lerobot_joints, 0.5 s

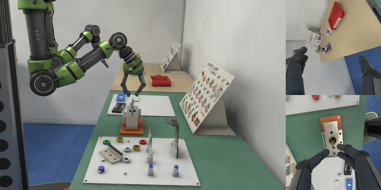R joints -7 -5 128 -15 -86 -160, 459 -205 960, 0 0 -100, -96 29 0, 19, tips 0 -19 145, 12 17 147, -12 17 146. L joints 35 -4 130 0 -106 0, 468 491 1025, 71 50 -50, -41 -28 -87, 126, tips 0 75 145, 12 -74 147, -12 -74 147. Torso joints 662. Base. Camera 189 -1301 1282, 27 92 -28, 96 -27 4
{"right_j1.pos": -6.5, "right_j2.pos": -4.9, "right_j3.pos": 128.3, "right_j4.pos": -14.8, "right_j5.pos": -86.1, "right_j6.pos": -160.5, "right_grip.pos": 15, "right_thumb_x.pos": 0.0, "right_thumb_y.pos": -18.6, "right_thumb_z.pos": 145.2, "right_index_x.pos": 11.5, "right_index_y.pos": 17.4, "right_index_z.pos": 146.9, "right_middle_x.pos": -11.5, "right_middle_y.pos": 17.3, "right_middle_z.pos": 146.4, "left_j1.pos": 34.8, "left_j2.pos": -3.8, "left_j3.pos": 129.9, "left_j4.pos": -0.1, "left_j5.pos": -105.7, "left_j6.pos": 0.0, "left_grip.pos": 100, "left_thumb_x.pos": 0.0, "left_thumb_y.pos": 75.2, "left_thumb_z.pos": 145.4, "left_index_x.pos": 11.5, "left_index_y.pos": -74.1, "left_index_z.pos": 146.5, "left_middle_x.pos": -11.5, "left_middle_y.pos": -74.1, "left_middle_z.pos": 146.5, "t1.pos": 661.8, "forward.pos": 0.0, "left.pos": 0.0, "turn_left.pos": 0.0}

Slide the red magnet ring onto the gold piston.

{"right_j1.pos": 1.7, "right_j2.pos": -5.3, "right_j3.pos": 126.9, "right_j4.pos": -14.8, "right_j5.pos": -84.1, "right_j6.pos": -160.3, "right_grip.pos": 29, "right_thumb_x.pos": 0.0, "right_thumb_y.pos": -27.6, "right_thumb_z.pos": 145.2, "right_index_x.pos": 11.5, "right_index_y.pos": 26.4, "right_index_z.pos": 146.9, "right_middle_x.pos": -11.5, "right_middle_y.pos": 26.3, "right_middle_z.pos": 146.4, "left_j1.pos": 34.8, "left_j2.pos": -3.8, "left_j3.pos": 129.9, "left_j4.pos": -0.1, "left_j5.pos": -105.8, "left_j6.pos": 0.0, "left_grip.pos": 100, "left_thumb_x.pos": 0.0, "left_thumb_y.pos": 75.2, "left_thumb_z.pos": 145.4, "left_index_x.pos": 11.5, "left_index_y.pos": -74.1, "left_index_z.pos": 146.5, "left_middle_x.pos": -11.5, "left_middle_y.pos": -74.1, "left_middle_z.pos": 146.5, "t1.pos": 661.8, "forward.pos": 0.0, "left.pos": 0.0, "turn_left.pos": 0.0}
